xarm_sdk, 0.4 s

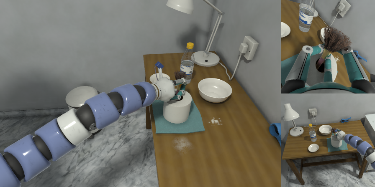R 874 374 854, 79 55 -29, 57 -82 2, 0, tips 0 -8 145, 5 3 144, -6 3 144. Camera 691 -216 1320, 2 76 -64, 100 -5 -3
arm.set_servo_cartesian([873.9, 373.6, 853.5, 176.3, -73.2, 38.5])
arm.set_gripper_position(0)
arm.move_thumb(0.0, -8.4, 144.6)
arm.move_index(5.2, 3.0, 143.9)
arm.move_middle(-6.4, 3.1, 143.6)

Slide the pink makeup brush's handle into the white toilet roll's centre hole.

arm.set_servo_cartesian([873.5, 372.8, 863.0, 176.3, -73.2, 38.6])
arm.set_gripper_position(150)
arm.move_thumb(0.0, -19.1, 146.6)
arm.move_index(15.8, 9.1, 146.6)
arm.move_middle(-15.6, 9.3, 146.5)
